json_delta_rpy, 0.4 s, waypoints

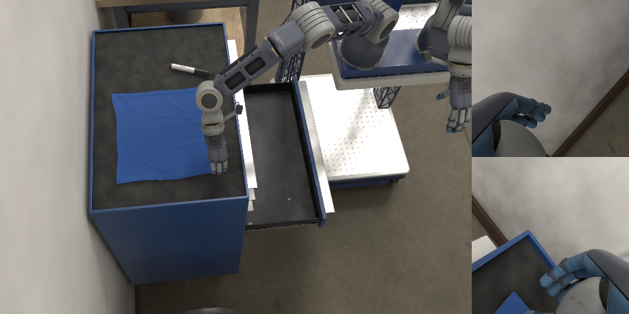R 587 -656 440, 0 0 -100, 100 6 0, 30, tips 12 18 104, 18 60 105, 3 61 105, -10 61 102. L 616 -73 663, 0 0 -100, -100 0 0, 81, tips 13 10 103, 18 -89 104, 3 -89 105, -11 -90 102. Camera 1254 -731 1745, -46 8 -88, 12 99 3

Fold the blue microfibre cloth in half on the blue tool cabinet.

{"right": {"position": {"x": -10.0, "y": 3.0, "z": -36.7}, "thumb": {"thumb_x": 0.6, "thumb_y": -0.2, "thumb_z": 0.8}, "index": {"index_x": 0.0, "index_y": -0.1, "index_z": 0.0}, "middle": {"middle_x": 0.0, "middle_y": -0.3, "middle_z": 0.5}, "ring": {"ring_x": 0.0, "ring_y": -0.7, "ring_z": 0.0}}, "left": {"position": {"x": 0.1, "y": 0.1, "z": 0.0}, "rotation": {"roll": 0.0, "pitch": -0.1, "yaw": 0.0}}}
